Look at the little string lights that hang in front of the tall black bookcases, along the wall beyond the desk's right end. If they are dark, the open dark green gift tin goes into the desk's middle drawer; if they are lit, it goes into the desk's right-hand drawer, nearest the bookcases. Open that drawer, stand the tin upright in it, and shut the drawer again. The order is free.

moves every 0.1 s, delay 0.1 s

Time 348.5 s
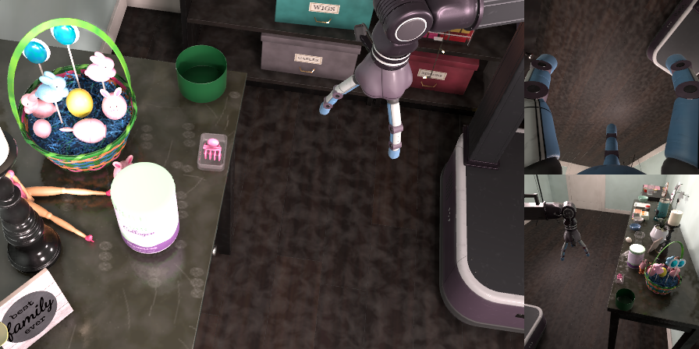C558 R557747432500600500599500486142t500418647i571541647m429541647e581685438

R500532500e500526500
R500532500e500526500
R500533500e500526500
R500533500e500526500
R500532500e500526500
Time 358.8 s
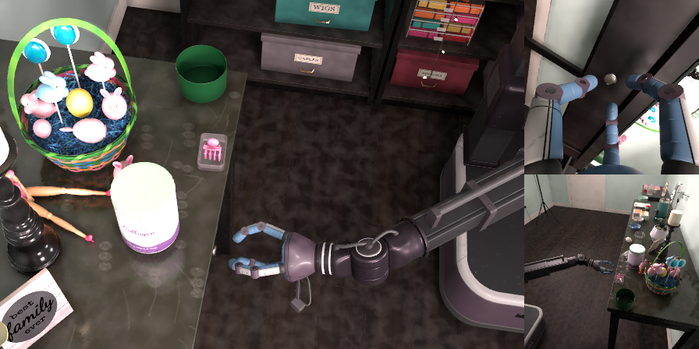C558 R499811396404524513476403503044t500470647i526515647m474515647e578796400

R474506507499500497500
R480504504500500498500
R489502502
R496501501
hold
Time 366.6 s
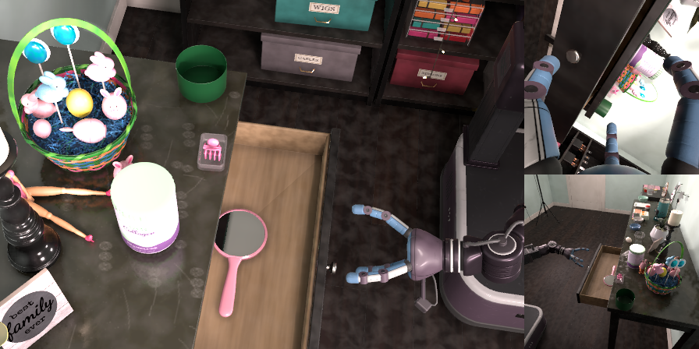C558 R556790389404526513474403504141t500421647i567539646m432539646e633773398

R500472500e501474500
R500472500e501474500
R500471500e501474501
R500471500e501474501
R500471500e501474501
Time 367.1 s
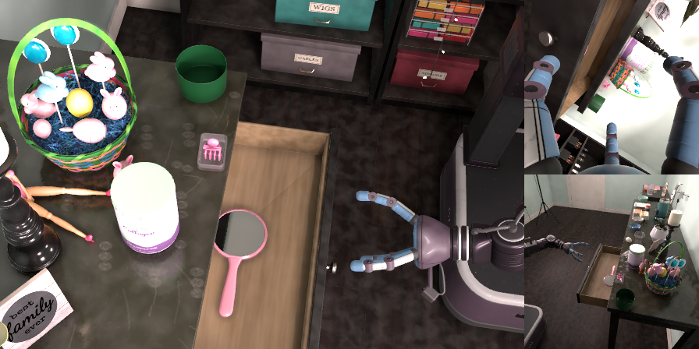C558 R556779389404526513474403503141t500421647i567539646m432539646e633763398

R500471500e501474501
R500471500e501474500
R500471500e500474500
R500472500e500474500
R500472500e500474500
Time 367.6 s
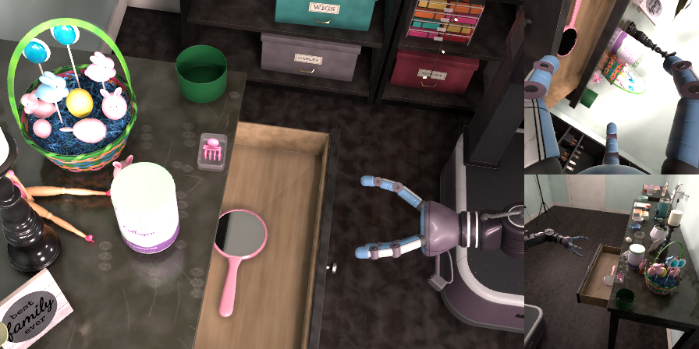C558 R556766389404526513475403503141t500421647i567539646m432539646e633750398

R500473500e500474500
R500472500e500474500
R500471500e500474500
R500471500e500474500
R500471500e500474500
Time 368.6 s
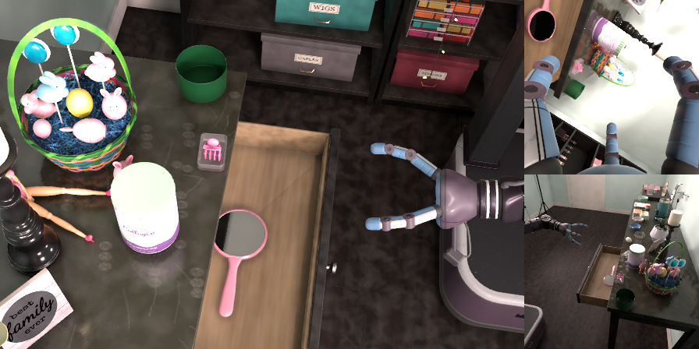C558 R556740389404526513474403504141t500421647i567539646m432539646e633723398

R500482500e499479500
R500487500e500486500
R500493500e500492500
hold
hold
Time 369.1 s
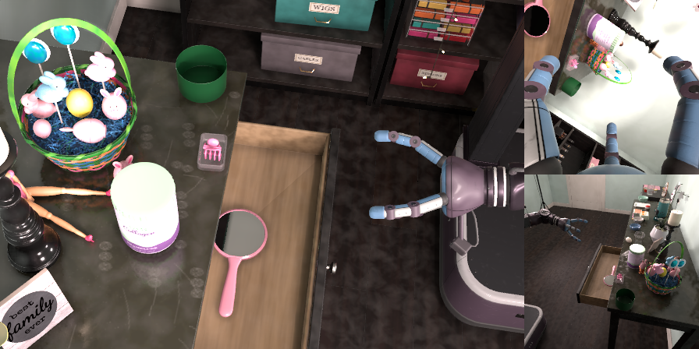C558 R556733389405527513473404504141t500421647i567539646m432539646e632717398

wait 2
R498501501499500499500
R494503504499501498500
R489506509497502497500
R483508513496504496500
R479511517495505495500
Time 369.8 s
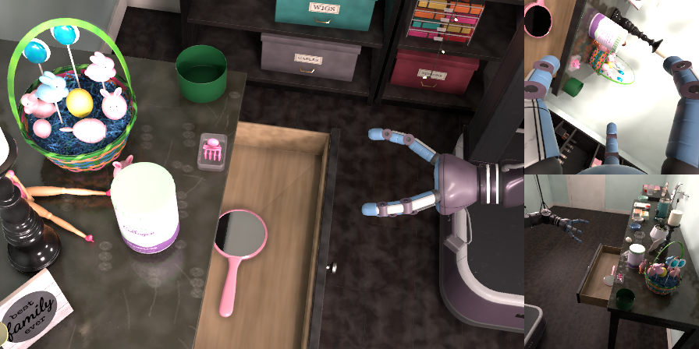C558 R553735391406530514471405506141t500421647i567539646m432539646e630717398

R474514521494506494500
R470516526492506493500
R465518530490507492500
R462519535489509492500
R461520539488510492500
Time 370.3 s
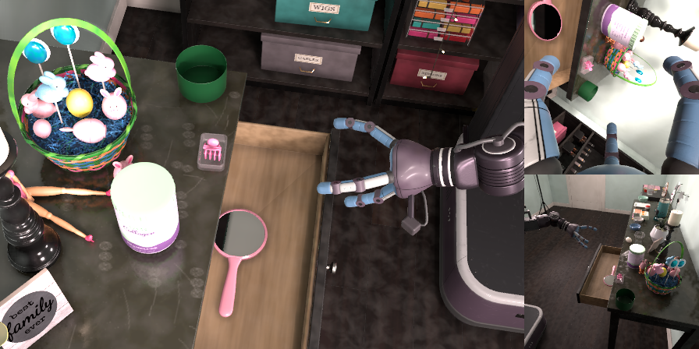C558 R539742402411542519462410521141t500421647i567539646m432539646e616717404

R459520543487510492500
R458520546486510492500
R458520549485510492500
R458519552484511493500
R459517555483511494500
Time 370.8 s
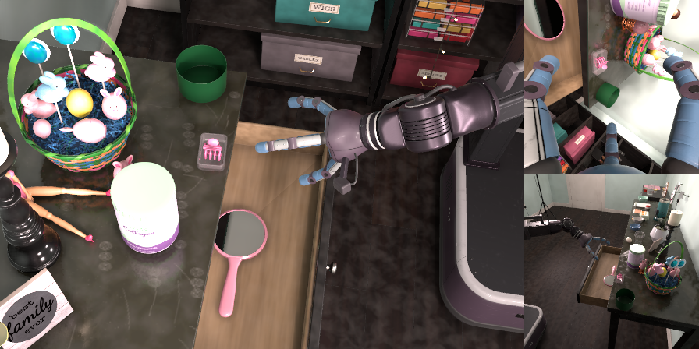C558 R519752423422558522456423546141t500421647i567539646m432539646e593717417

R460515556483511495500
R462513557484510496500
R465511558484510496500
R467509557485510497500
R470507556486510499500
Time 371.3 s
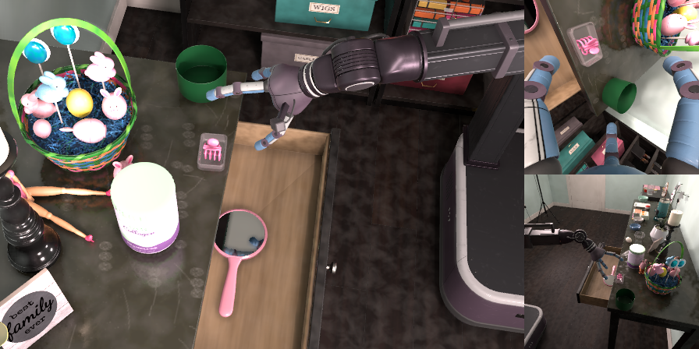C558 R501759449430570517461443572141t500421647i567539646m432539646e570716440

R473506553487509500500
R477505550488508500500
R480503545489507500500
R483502539490506500500
R487501533492505501500
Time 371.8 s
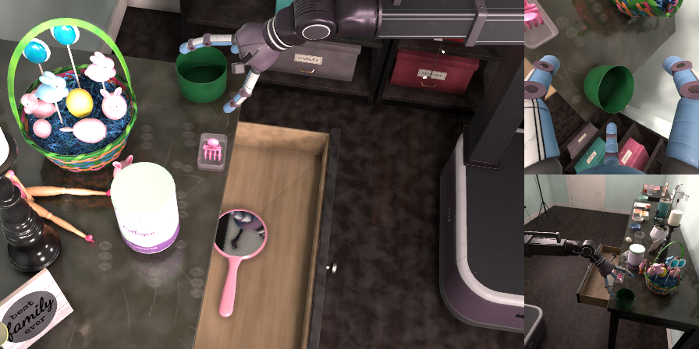C558 R488762472433573512471460587141t500421647i567539646m432539646e555717463

R490500526494504501500
R494499519
R496500510498501500500
R499500504
hold
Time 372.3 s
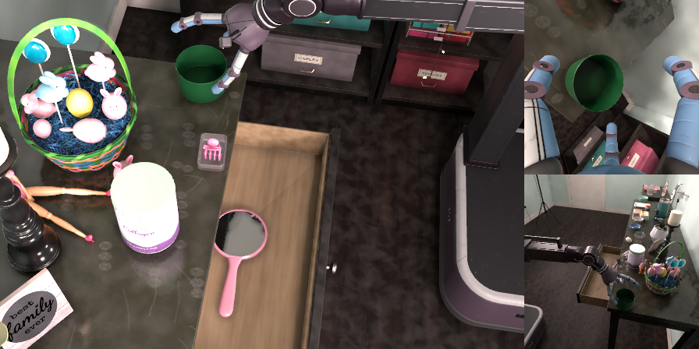C558 R484762481433574509475466591141t500421647i567539646m432539646e550717475

hold
hold
R498502501500501498500
R496507501499501494500
R493514502498501489500
R491520503497501483500
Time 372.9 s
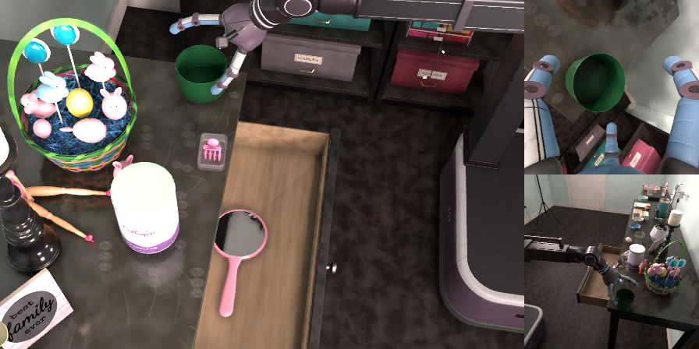C558 R484764481437577509474468591141t500421647i567539646m432539646e549717475

R491524503497501478500
R491525503496500475500
R493523502496500474500
R494518502495500473500
R495513500495500474500
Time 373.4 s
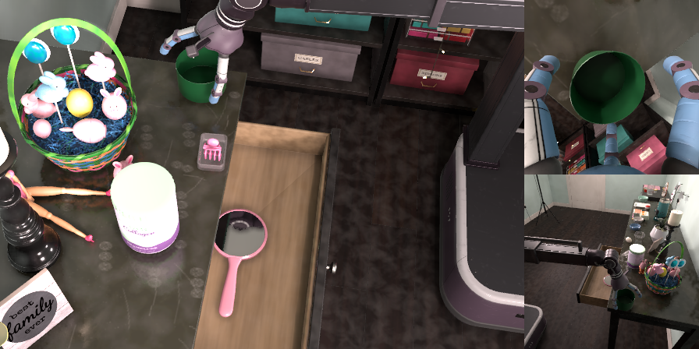C558 R481775483468595506466483593141t500421647i568539646m432539646e528717478

R496508500495499477500
R498505500496499482500
R499502500497499487500
hold
R500499500500500497500
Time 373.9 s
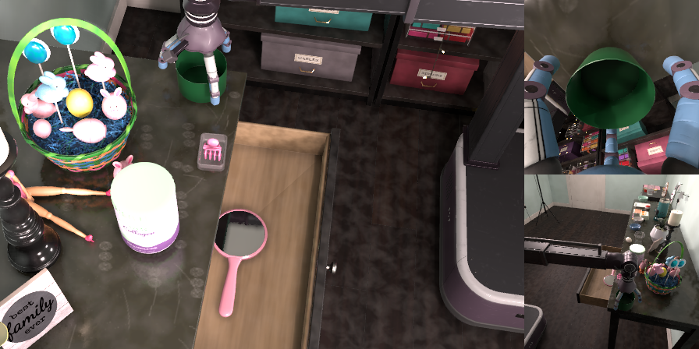C558 R480778482499600500462500593141t500421647i568539646m432539646e505717481

R500499500
hold
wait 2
Rt500505499i495497500m505497500
Rt500511499i490494500m510494500
Rt500511499i489494500m511494500
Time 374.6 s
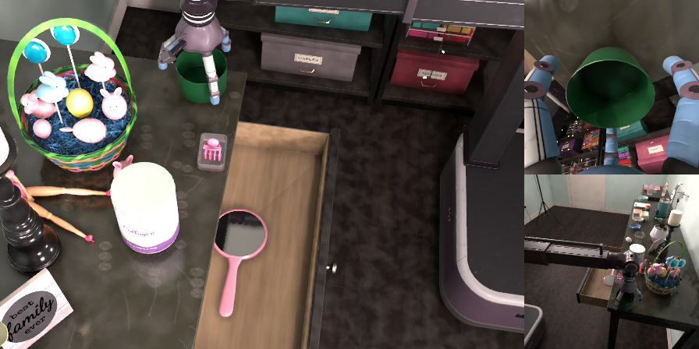C558 R480778482500600500462500593134t500424647i565537646m435537647e505716481

Rt500509500i489494500m510494500
Rt500506500i489494500m510494500
Rt500505500i489493500m511494500
Rt500506500i489493500m510494500
Rt500507500i489494500m510494500
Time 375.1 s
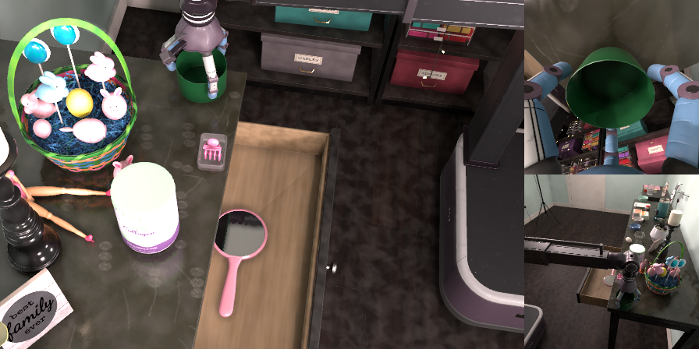C558 R480778482500600500462500593102t500437646i549529646m450529647e505716481

Rt500498500i499500500m501499500
Rt500502501i494497500m506497500
Rt500507501i489493499m512494499
Rt500511501i485491499m516491499
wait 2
R500498500m514492498
R500492500e500492501
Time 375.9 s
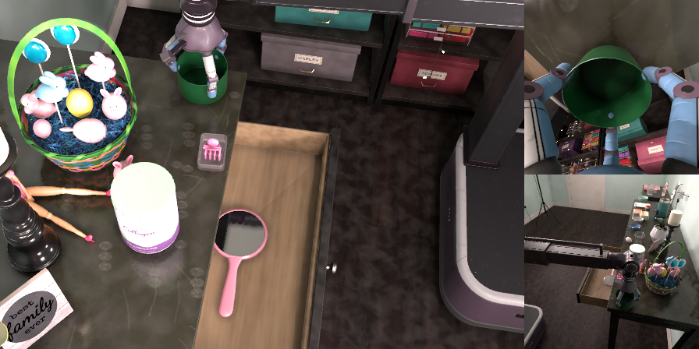C558 R480778483500600500462500593094t500439647i545526647m455526647e505716481

R500485500e500485501
R501479500e500480501
R501481500e500481501
R500488500e500489501
hold
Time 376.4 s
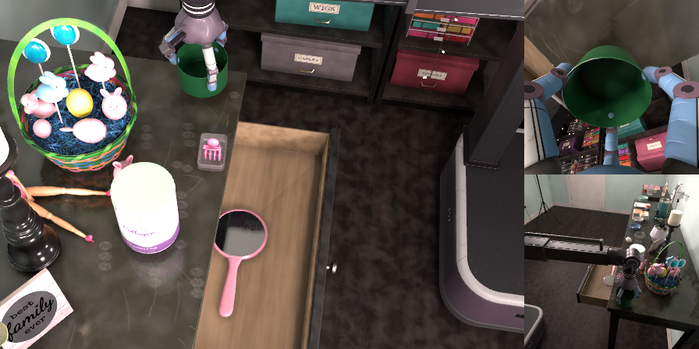C558 R480771483500600500462500593094t500439647i545526647m455526647e505709481

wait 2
Ri486491498m513491498
hold
R501500499
R509500495
R520500489
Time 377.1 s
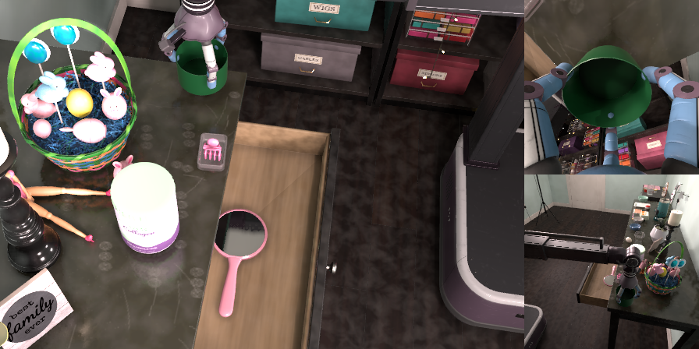C558 R480770483500600500462500593094t500438647i545525647m454526647e505709481

R534500481
R544500475
R549500469
R550500465
R548500460i487490498
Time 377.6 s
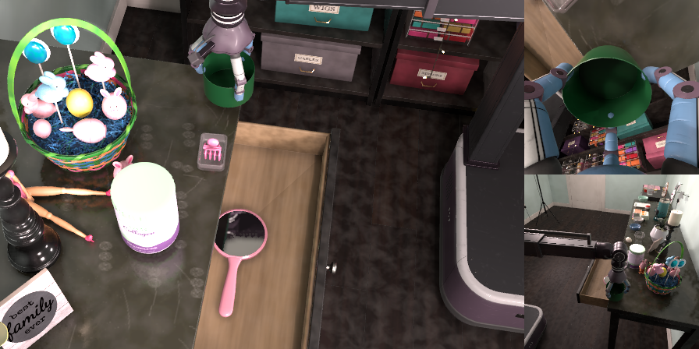C558 R498770472500600500462499593094t500438647i545525647m454526647e526709470

R545500457
R539500454
R534500453
R527500455
R520500459
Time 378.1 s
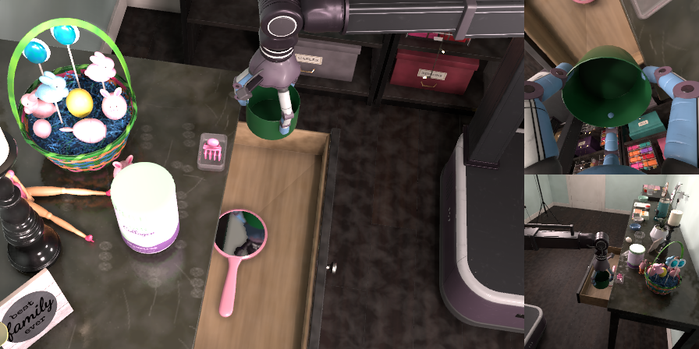C558 R518770452500600501462499593094t500438647i545525647m455526647e544709452

R512500468
R507500477m512490499
R503500487
R501500495499500500500
R500500499
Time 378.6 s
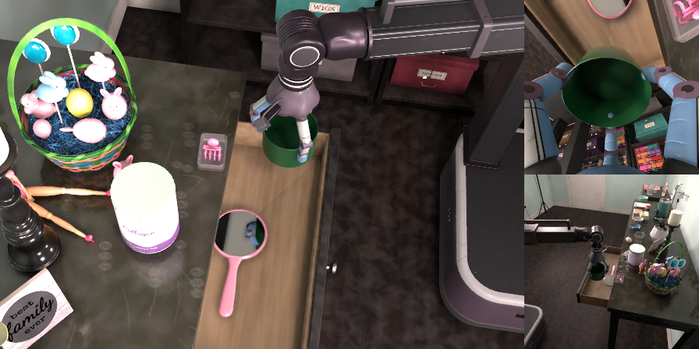C558 R523770441500600501462499593094t500438647i545525647m454525647e548709444

hold
hold
R500501500
R500505500e500505500
R500512500e500512500
R500519500e500519500
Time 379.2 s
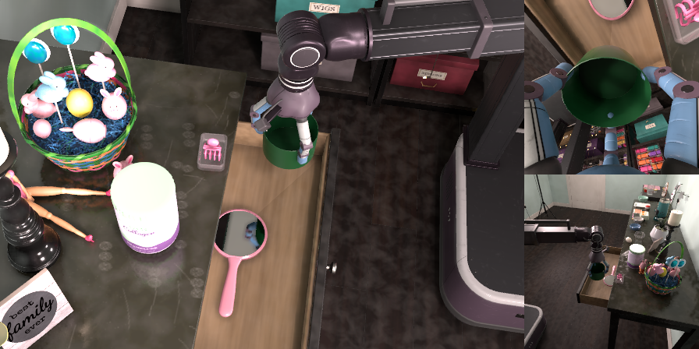C558 R523771440500600500462500593094t500438647i545525647m454525647e548711444

R500525500e500523500
R500531500e500525500
R500533500e500526500
R500532500i488489498e500526500
R500532500e500526500
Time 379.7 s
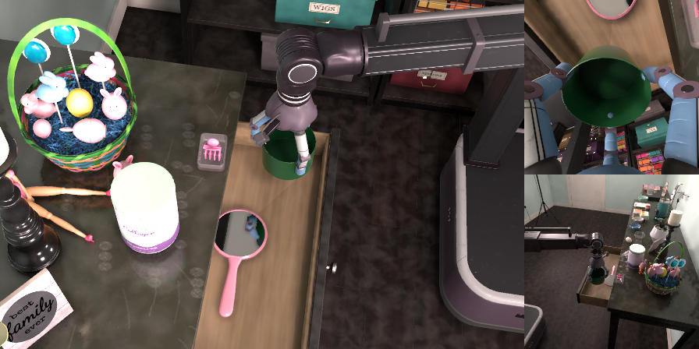C558 R523782440500600500462500593094t500438647i545525647m454525647e548720444

R500531500e500526500
R500532500e500526500
R500531500e500526500
R500531500e500526500
R500532500e500526500
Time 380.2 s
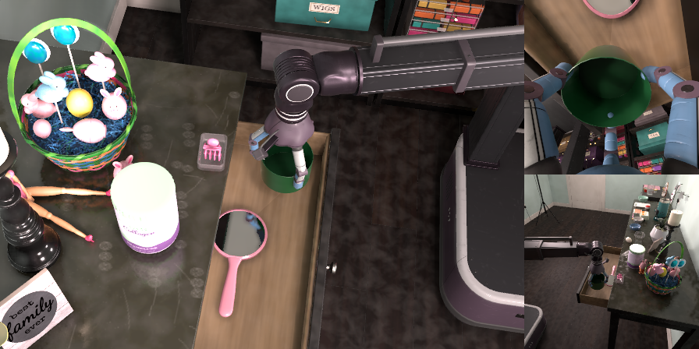C558 R523794440500600500462500593094t500438647i545524647m454525647e548733444

R500532500e500526500
R500531500e500526500
R500530500e500526500
R500525500e500526500
R500518500e500519500
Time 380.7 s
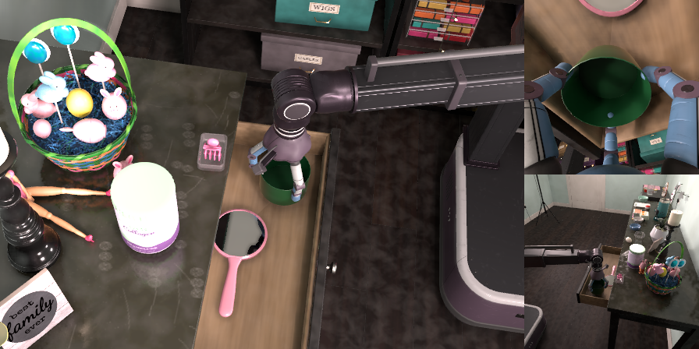C558 R523807440500600500462500593094t500438647i545524647m454525647e548745444

R500509500e500509500
hold
hold
R501500500t500508500i491493499m509493499
R501500499t500503500i497497500m503498500
Rt500499500i501500500m499500500
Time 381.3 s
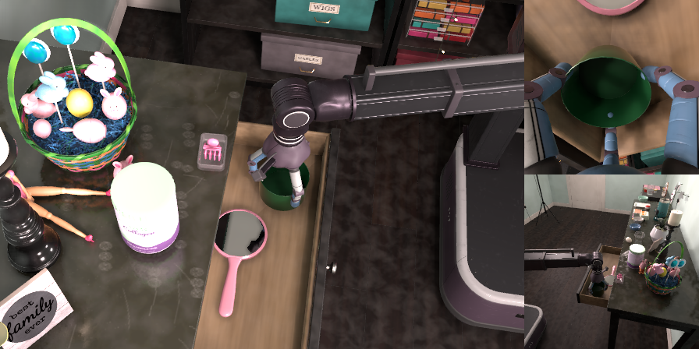C558 R523811440500600500462500593096t500437646i546525646m454526647e548750444

Rt500499500i501501500m499501500
Rt500498500i501501500m498501500
R501500500500500501500t500498500i502501500m498501500
R501500499501500504500t500495500i506503500m494503500
R502499498502500509500t500492500i512508500m489506500
R503498497502500514500t500489500i515510500m486509500
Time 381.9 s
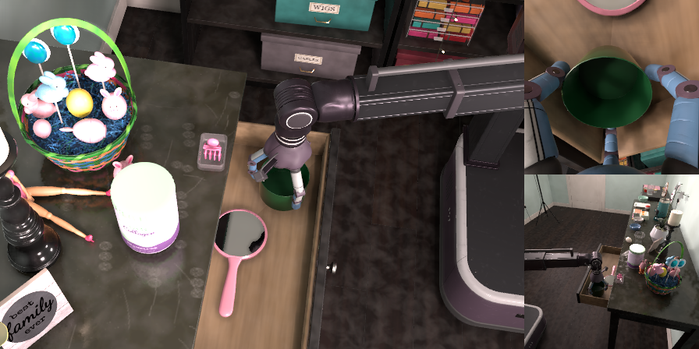C558 R523811440495600501462497593110t500431647i553529647m448529647e551750443

R504495498503500518500t500489500i515510500m485509500
R503492498503500520500t500494501m490507500
R503488499504500521500t500497500
R502485499504500522500i501501500
R502482499504500522500t500501500
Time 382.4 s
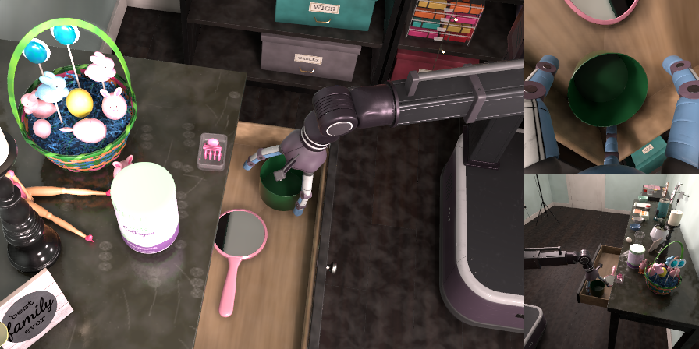C558 R524807439464593505466482592141t500421647i568539647m433539647e570750441

R501480499503500522500
R501478500503500522500
R502475500504500522500t500501500
R504473499504499521500
R509470494506498520500
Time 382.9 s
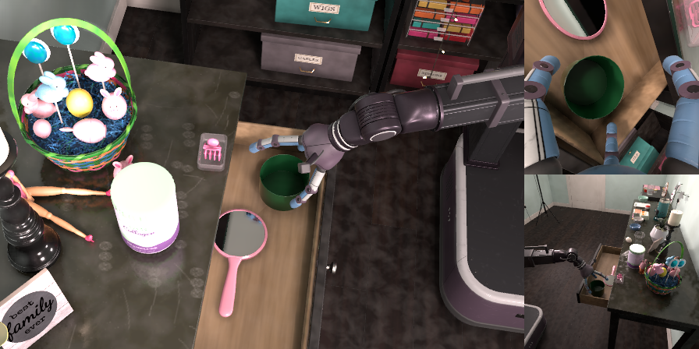C558 R524796439434575509475467591140t500422647i568539647m433539647e588750440

R517470488508496519500
R530472479511493516500
R540475471514491513500
R544480465516490510500
R542485462517490506500
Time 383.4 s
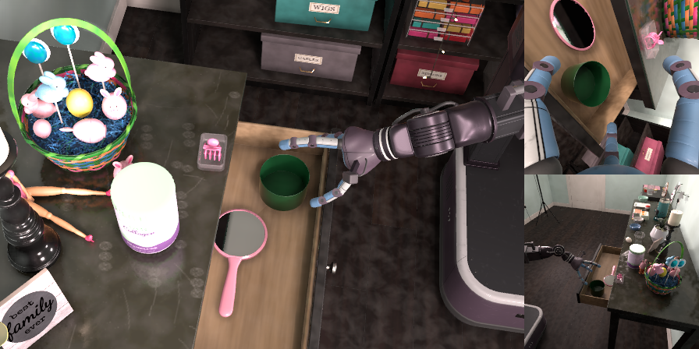C558 R538783429417555512475446580140t500422647i568539647m433539647e612750431

R535493462517489502500
R528500463517489497500
R520507465517489493500
R514512467516489491500
R510516469514489489500
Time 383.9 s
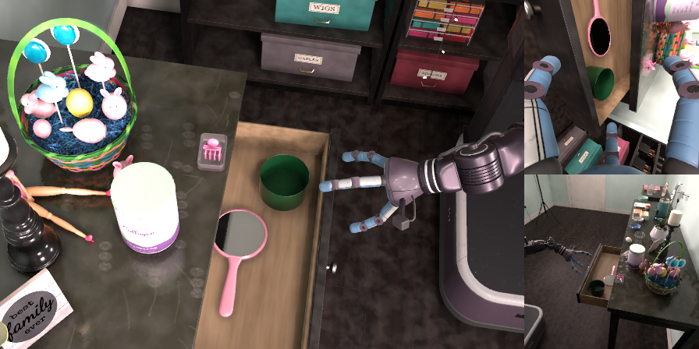C558 R551783413417555512460428557140t500422647i568539647m433539647e623750418

R508517470513489487500
R507517469513488486500
R506517469512488487500
R506517470511487487500
R505516472511488488500
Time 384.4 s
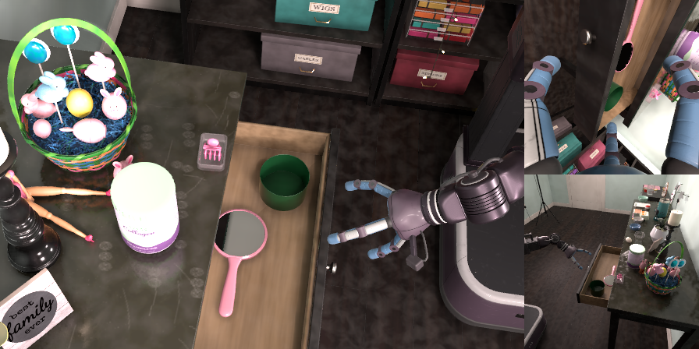C558 R555791399427568510438428531140t500422647i568539647m433539647e620750407

R505513475510488489500
R504511479508490490500
R504509484506492492500
R503506488504494495500
R502503493502497497500
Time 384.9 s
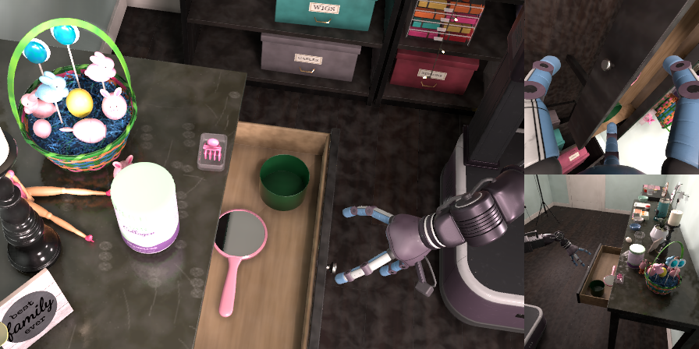C558 R557796390435576509425434512140t500422647i568539647m433539647e617750400

hold
hold
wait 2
R500504500e500504501
R500512500e500512501
R500521500e499520501
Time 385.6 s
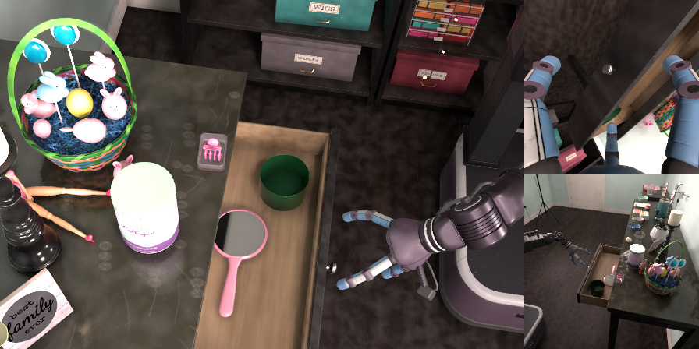C558 R558798389436577509424436510140t500422647i568539647m433539647e617751398

R500529500e498525501
R500532500e497526501
R500532500e497526500
R500530500e498526500
R500529500e499526500
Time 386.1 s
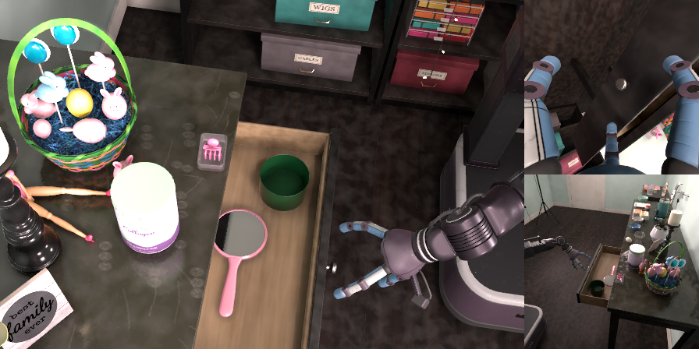C558 R558809389438578509423437511140t500422647i568539647m433539647e616761398

R500526500e501526500
R500519500e503522500
R500510500
hold
hold
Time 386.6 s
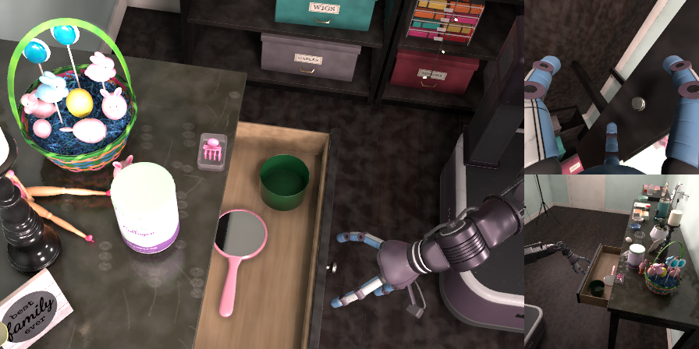C558 R557819389436577509424436510140t500422647i568539647m433539647e617772398

hold
hold
R496500501
R491500502
R485500503
R481500503
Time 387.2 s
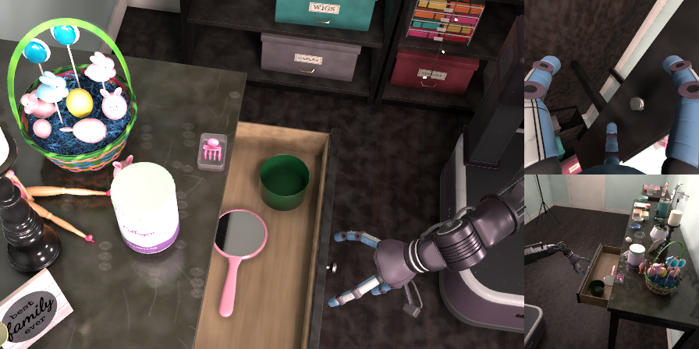C558 R555819389436577509424436511140t500422647i568539647m433539647e614772399

R474500504
R465500505
R456501507
R452501508i500502500
R450501508
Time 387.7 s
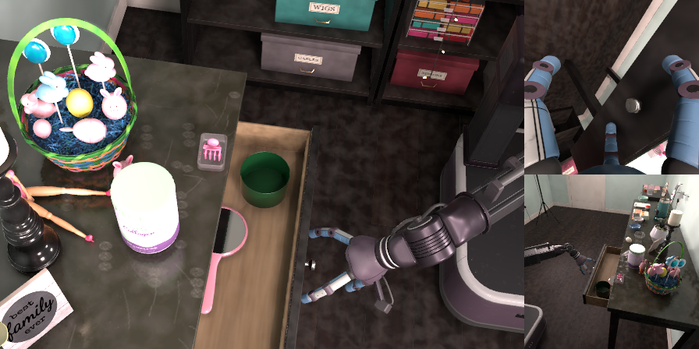C558 R541819391436577509424436511140t500422647i568538647m432538647e603772399

R449500508
R449500508m501502500
R449500508
R450500508i500502499m501502499
R452500508
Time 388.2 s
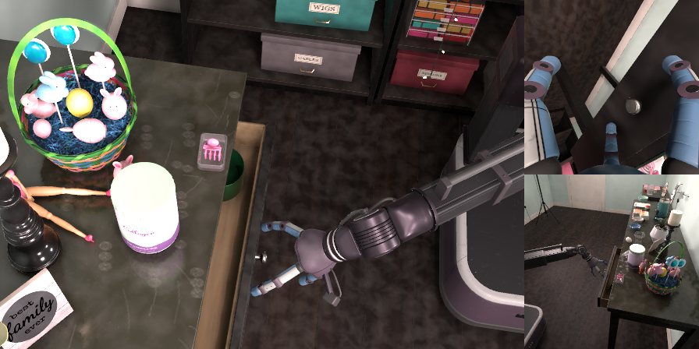C558 R515819394436576509424436511140t500422647i567538647m432539647e577772401

R458500507i500503499
R465500506m502502500
R473500504
R480500503
R486499503
